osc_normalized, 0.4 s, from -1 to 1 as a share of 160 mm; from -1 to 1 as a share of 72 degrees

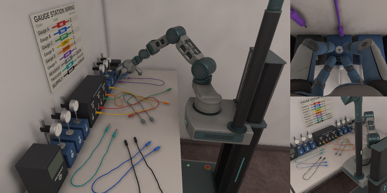R 659 -382 924, 76 2 -65, 45 71 54, 27, tips 0 -25 158, 25 0 158, 0 21 156, -21 0 156. Base. Camera 286 956 1566, 11 -85 -52, -99 -13 0

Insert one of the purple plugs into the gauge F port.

[-0.176, 0.002, 0.140, 0.000, 0.000, 0.000, 0.52, 0.000, 0.000, 0.000, 0.000, 0.000, 0.000, 0.000, 0.013, 0.007, 0.000, 0.000, 0.000, 0.002, 0.000, 0.001]
